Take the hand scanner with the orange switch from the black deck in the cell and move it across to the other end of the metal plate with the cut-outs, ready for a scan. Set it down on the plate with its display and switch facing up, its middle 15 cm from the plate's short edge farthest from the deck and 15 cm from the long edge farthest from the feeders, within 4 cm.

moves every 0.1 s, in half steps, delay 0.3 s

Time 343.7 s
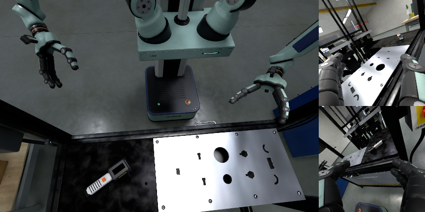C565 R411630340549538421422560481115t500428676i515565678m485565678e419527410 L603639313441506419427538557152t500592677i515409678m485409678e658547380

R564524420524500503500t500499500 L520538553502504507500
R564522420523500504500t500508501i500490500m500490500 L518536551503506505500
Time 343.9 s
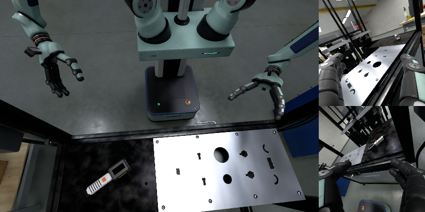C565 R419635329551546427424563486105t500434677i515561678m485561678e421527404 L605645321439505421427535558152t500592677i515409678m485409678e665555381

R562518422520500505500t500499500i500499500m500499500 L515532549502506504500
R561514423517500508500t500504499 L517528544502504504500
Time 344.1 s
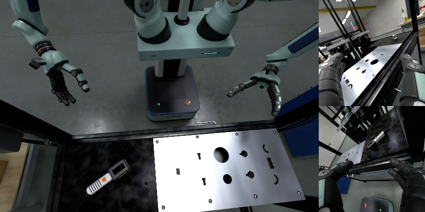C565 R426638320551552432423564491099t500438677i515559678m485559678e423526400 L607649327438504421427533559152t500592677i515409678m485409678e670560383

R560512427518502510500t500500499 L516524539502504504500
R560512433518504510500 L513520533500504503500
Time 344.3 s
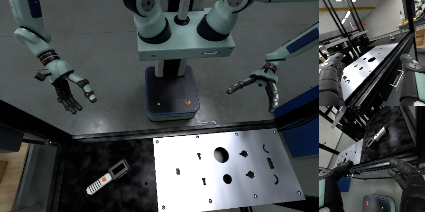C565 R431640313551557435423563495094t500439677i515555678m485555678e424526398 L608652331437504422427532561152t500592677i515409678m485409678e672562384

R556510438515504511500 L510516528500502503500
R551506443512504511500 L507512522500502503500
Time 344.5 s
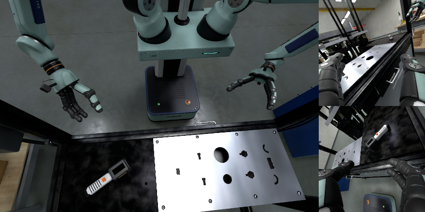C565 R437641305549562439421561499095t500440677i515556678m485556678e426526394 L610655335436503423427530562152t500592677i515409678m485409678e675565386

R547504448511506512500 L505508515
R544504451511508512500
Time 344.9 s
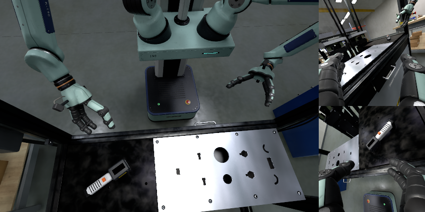C565 R450644291542573446416554508095t500440676i515557678m485557678e434525385 L612658341435502424428529563152t500592677i515409678m485409678e679571390

R536502463508508512500
R535502464505510512500
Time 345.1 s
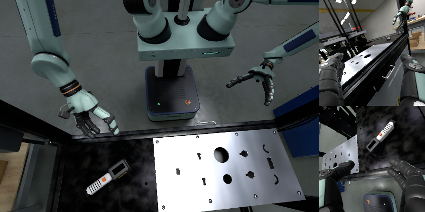C565 R454645286537576447414550512095t500440676i515557678m485557678e437525381 L612658341435502424428529563152t500592677i515409678m485409678e679571390

R532504467505512512500
R528504469505512512500
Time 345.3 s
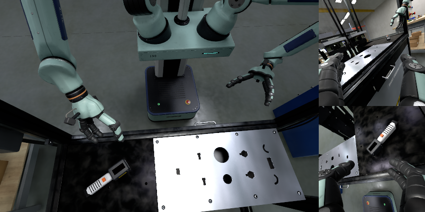C565 R458645282532579448413546516095t500440676i515557678m485557678e441525378 L612658341435502424428529563152t500592677i515409678m485409678e679571390

R528504469505512512500
R527504473502514513500
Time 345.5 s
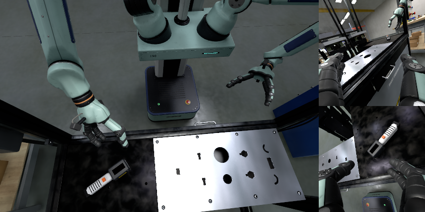C565 R461645278527582449412542521095t500440676i515557678m485557678e446524375 L612658341435502424428529563152t500592677i515409678m485409678e679571390

R526504475502514513500e565496475
R521504476502516513500e574498475
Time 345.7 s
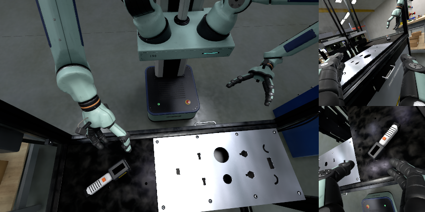C565 R464646275521584449411538525095t500440676i515557678m485557678e453523371 L612658341435502424428529563152t500592677i515409678m485409678e679571390

R521506476502518513500e588498474
R520508478502520513500
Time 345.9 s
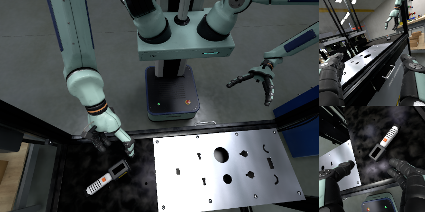C565 R467646272515585449411534530095t500440676i515557678m485557678e460523369 L612658341435502424428529563152t500592677i515409678m485409678e679571390

R517508481501522514500
R515510481501524514500
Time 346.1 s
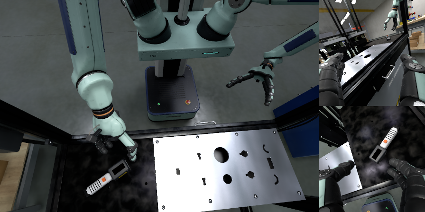C565 R468647270509585449411531535095t500440676i515557678m485557678e464523367 L612658341435502424428529563152t500592677i515409678m485409678e679571390

R513512479499528513500
R509516481498530514500
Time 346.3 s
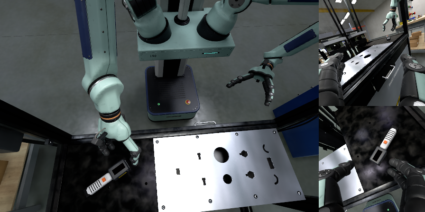C565 R470648268502586449413526541095t500440676i515557678m485557678e474523364 L612658341435502424428529563152t500592677i515409678m485409678e679571390

R505516486498530514500
R502516489498530511500
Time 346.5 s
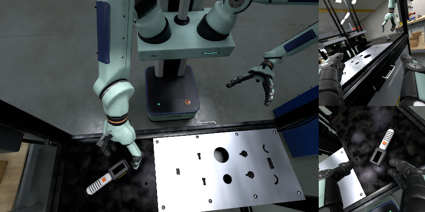C565 R471649266493586449416522549095t500440676i515557678m485557678e486525362 L612658341435502424428529563152t500592677i515409678m485409678e679571390

R500514492498526509500
R498514493497520506500
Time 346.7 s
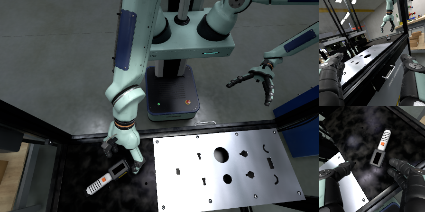C565 R472651263482585450422518560095t500440676i515557678m485557678e507531359 L612658341435502424428529563152t500592677i515409678m485409678e679571390

R499510499497514503500
R499504499
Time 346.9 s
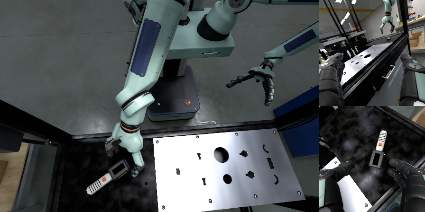C565 R472652262476584452427517566095t500440676i515557678m485557678e514534358 L612658341435502424428529563152t500592677i515409678m485409678e679571390

hold
hold
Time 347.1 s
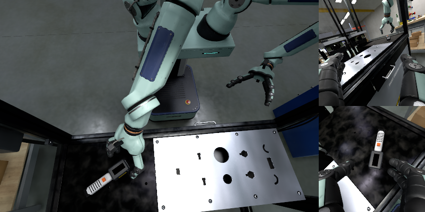C565 R471653262471583453431516571095t500440676i515557678m485557678e522539357 L612658341435502424428529563152t500592677i515409678m485409678e679571390

R497504500t500502500i500499500m500499500
R493520493t500505500i500496500m500496500
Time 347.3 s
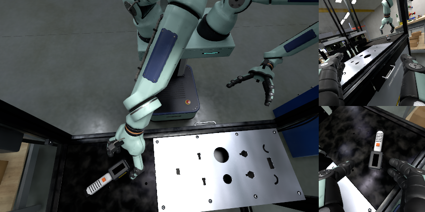C565 R471653262470583453432517572095t500440676i515557678m485557678e525541357 L612658341435502424428529563152t500592677i515409678m485409678e679571390

R485538487t500506500i500494500m500494500
R478552480
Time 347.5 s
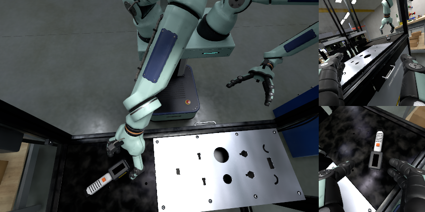C565 R471653262470583453432517572095t500440676i515557678m485557678e525541357 L612658341435502424428529563152t500592677i515409678m485409678e679571390

R476558479t500505500i500495500m500495500
R478552480t500503500i500498500m500498500
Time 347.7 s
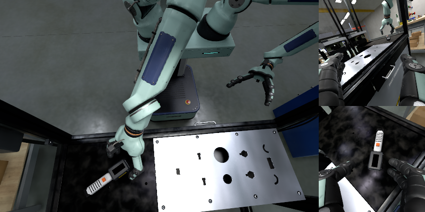C565 R470657260470583453432516572088t500444676i515554678m485554678e523543354 L612658342435502424428529563152t500592677i515409678m485409678e679571390

R481544483t500509500i500493500m500493500
R485534489t500501500i500499500m500499500
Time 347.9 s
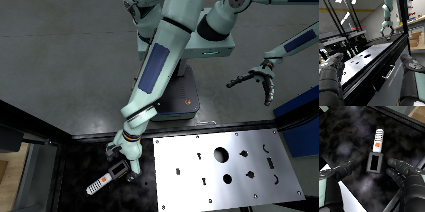C565 R468662258470583453432516572084t500446676i515552678m485552678e521545352 L612658341435502424428529563152t500592677i515409678m485409678e679571390

R488524492
hold
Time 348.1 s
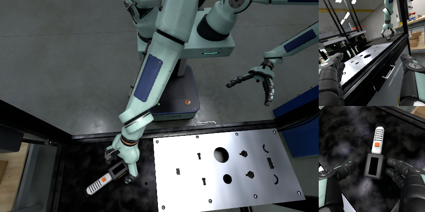C565 R465669256470583453432516572079t500449676i515550678m485550678e516550346 L612658341435502424428529563152t500592677i515409678m485409678e679571390

R499502499
hold
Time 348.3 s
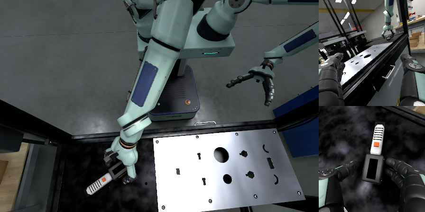C565 R464671255470583453432516572076t500450676i515549678m485549678e514551344 L612658341435502424428529563152t500592677i515409678m485409678e679571390

hold
R500502500t500502500i500498500m500498500
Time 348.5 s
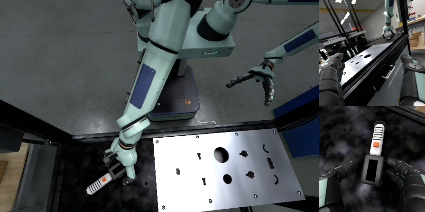C565 R464672255470583453432516572078t500449676i515549678m485549678e514551344 L612658341435502424428529563152t500592677i515409678m485409678e679571390

Rt500505500i500495500m500495500
R500502500t500509500i500491500m500491500
Rt500511500i500489500m500489500
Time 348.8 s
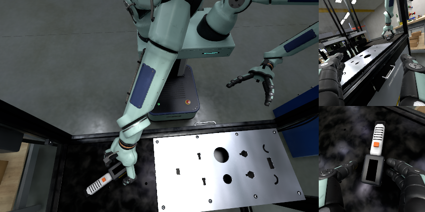C565 R464672255470583453432517572078t500449676i515549678m485549678e513551344 L612658341435502424428529563152t500592677i515409678m485409678e679571390

Rt500512500i500488500m500488500
Rt500511500i500501500m500498500
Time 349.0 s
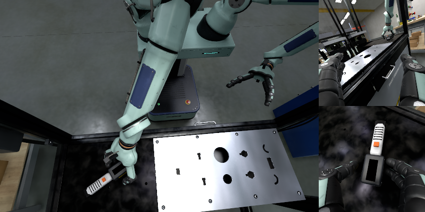C565 R464672255470583453432517572070t500453676i515545678m485545678e513551344 L612658341435502424428529563152t500592677i515409678m485409678e679571390

Rt500511500i500503500m500503500
R500496500t500504499i500496499m500496499
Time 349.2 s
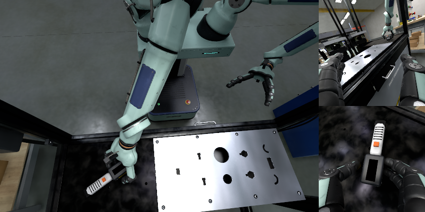C565 R464672255470583453432516572056t500460676i515539678m485539678e513552344 L612658341435502424428529563152t500592677i515409678m485409678e679571390

R499484501t500510497i500486498m500486498
R501468501t500517494i500478496m500476495
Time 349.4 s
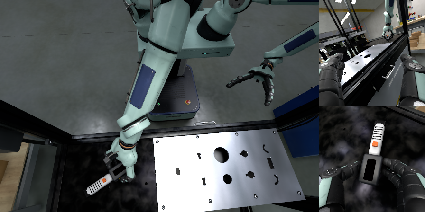C565 R464672255470583453432517572052t500464677i515539678m485538678e513551344 L612658341435502424428529563152t500592677i515409678m485409678e679571390

R511450502499496501500t500519493i500481496m500480495
R523444504499492501500t500523493i500481496m500479495
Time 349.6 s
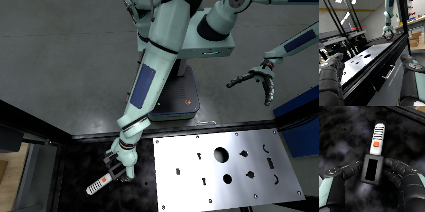C565 R464671255470583453432516572050t500466676i515539678m485538678e514551344 L612658341435502424428529563152t500592677i515409678m485409678e679571390

R546452506499490501500
R566468511499490504500t500523493
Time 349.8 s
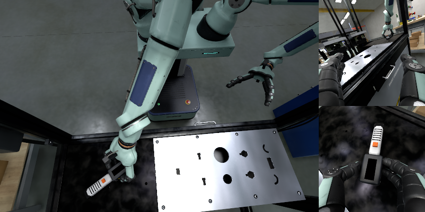C565 R464668255470583453432517572048t500466676i515536678m485535678e514550345 L612658341435502424428529563152t500592677i515409678m485409678e679571390

R577482513499488504500
R576490512497486503500
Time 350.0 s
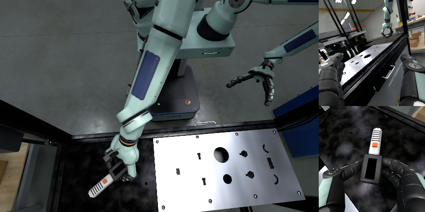C565 R467662255472583451430517569047t500466676i515536678m485535678e515546348 L612658341435502424428529563152t500592677i515409678m485409678e679571390

R569496511499488501500
R560496508499490501500
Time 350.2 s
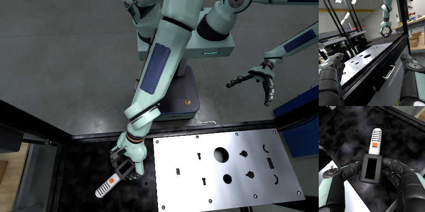C565 R477659257473582449426516565047t500466676i515536678m485535678e523543354 L612658341435502424428529563152t500592677i515409678m485409678e679571390

R537496507499494501500
hold
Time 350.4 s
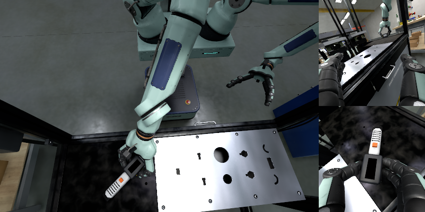C565 R485659258475582448423516561047t500466676i515536678m485535678e525542356 L612658341435502424428529563152t500592677i515409678m485409678e679571390

hold
R500498500
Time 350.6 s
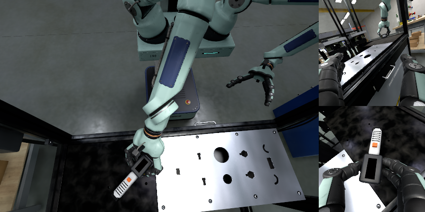C565 R489658258476581447421516559047t500466676i515536678m485535678e527542357 L612658341435502424428529563152t500592677i515409678m485409678e679571390

R503498500
hold
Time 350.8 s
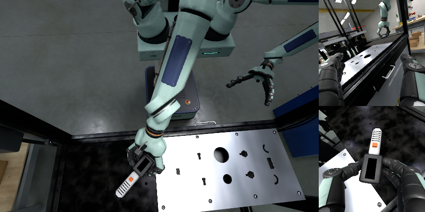C565 R489658259476581447421516559047t500466676i515536678m485535678e528542358 L612658341435502424428529563152t500592677i515409678m485409678e679571390

R511498502500496500500
R539496505499492501500
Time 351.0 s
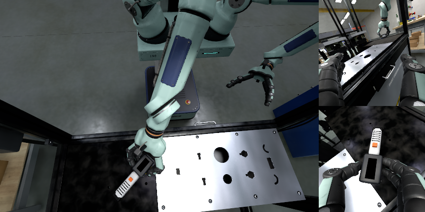C565 R490658259476581447421516559047t500466676i515536678m485535678e528542358 L612658341435502424428529563152t500592677i515409678m485409678e679571390

R567494509499488501500
R588494512499484501500
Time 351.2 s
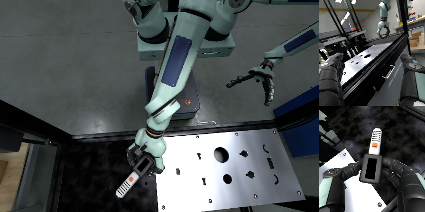C565 R491659259477581447420516558047t500466676i515536678m485535678e527542358 L612658341435502424428529563152t500592677i515409678m485409678e679571390

R597494515499482501500
R604494516497482500500
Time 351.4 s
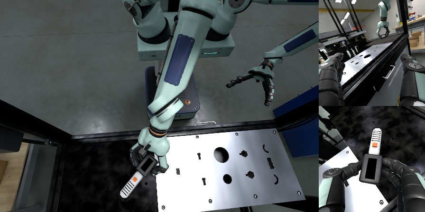C565 R497658260479581446418516555047t500466676i515536678m485535678e530542360 L612658341435502424428529563152t500592677i515409678m485409678e679571390

R609494517497480500500
R609496517499480501500
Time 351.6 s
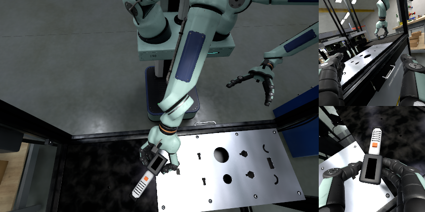C565 R508658261483581444414515549047t500466676i515536678m485535678e534541364 L612658341435502424428529563152t500592677i515409678m485409678e679571390

R609496517499480501500
R609496517497480500500
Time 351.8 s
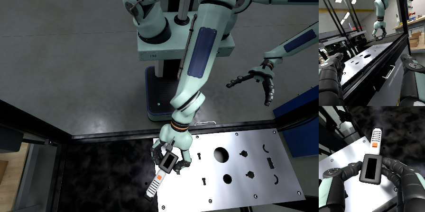C565 R520657263487581442411516543047t500466676i515536678m485535678e538541368 L612658341435502424428529563152t500592677i515409678m485409678e679571390

R609498517497480500500
R607498516500480500500
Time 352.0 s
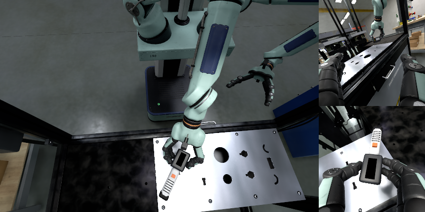C565 R531657264490580441408515536047t500466676i515536678m485535678e543542372 L612658341435502424428529563152t500592677i515409678m485409678e679571390

R609500517500478500500
R607500516499478499500
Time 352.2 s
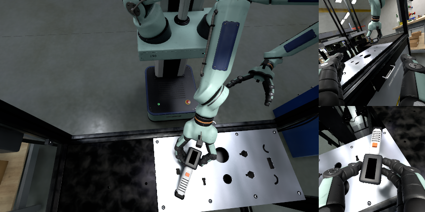C565 R543657266495580440406516529047t500466676i515536678m485535678e547544375 L612658341435502424428529563152t500592677i515409678m485409678e679571390

R607502516499478499500e521514516
R607504516497478500500e522518514
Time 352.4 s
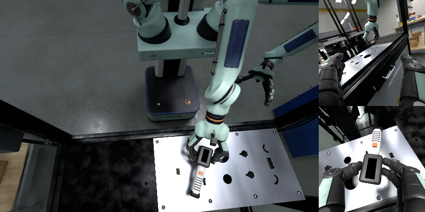C565 R552657267498580440404515524047t500466676i515536678m485535678e550545377 L612658341435502424428529563152t500592677i515409678m485409678e679571390

R607504516497478500500e523520513
R606506517500478500500e523522510
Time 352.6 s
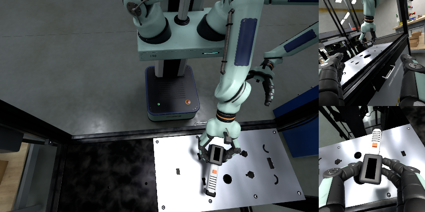C565 R564658269503580440403516516047t500466676i515536678m485535678e553546379 L612658341435502424428529563152t500592677i515409678m485409678e679571390

R604508516500478500500
R604510516499478499500
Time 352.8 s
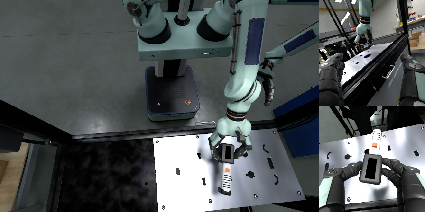C565 R579659271509580440401515506047t500466676i515536678m485535678e557550382 L612658341435502424428529563152t500592677i515409678m485409678e679571390

R600510515499478499500
R588512512499478499500
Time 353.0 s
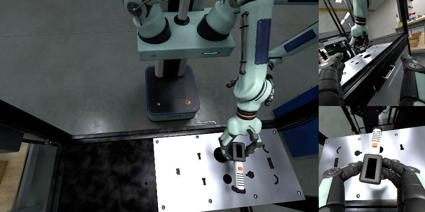C565 R587659272512580442401515500047t500466676i515536678m485535678e558551382 L612658341435502424428529563152t500592677i515409678m485409678e679571390

R574512510499482499500
R560510508499484499500
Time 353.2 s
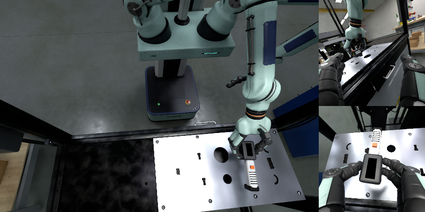C565 R601661274518580443402515490047t500466676i515536678m485535678e562556383 L612658341435502424428529563152t500592677i515409678m485409678e679571390

R540504506499488499500
R514500502
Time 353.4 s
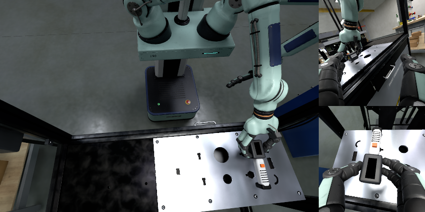C565 R608662275521580444402515484047t500466676i515536678m485535678e563558383 L612658341435502424428529563152t500592677i515409678m485409678e679571390

R501500501
hold
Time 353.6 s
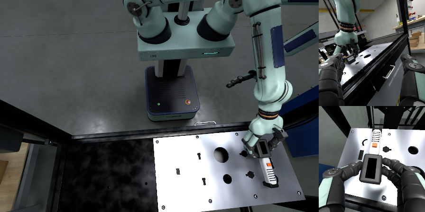C565 R614664276524580445403515479047t500466676i515536678m485535678e564561382 L612658341435502424428529563152t500592677i515409678m485409678e679571390

hold
R499512499
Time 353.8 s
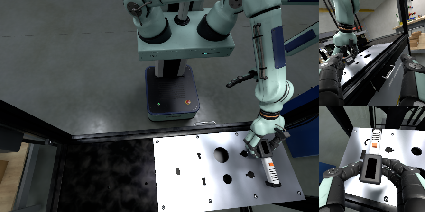C565 R615664276525580445404515478047t500466676i515536678m485535678e564561381 L612658341435502424428529563152t500592677i515409678m485409678e679571390

R497528497
R497534500
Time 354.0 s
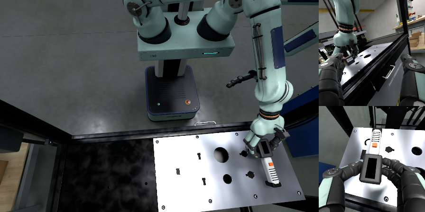C565 R615664276525580445404515478047t500466676i515536678m485535678e564561381 L612658341435502424428529563152t500592677i515409678m485409678e679571390

R499524501
R500516503
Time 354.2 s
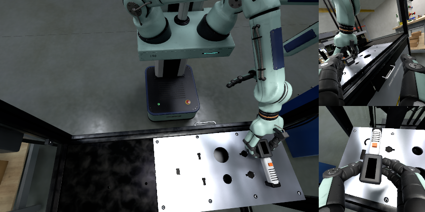C565 R615666276525580445404515478047t500466676i515536678m485535678e564562381 L612658341435502424428529563152t500592677i515409678m485409678e679571390

R500512500
hold
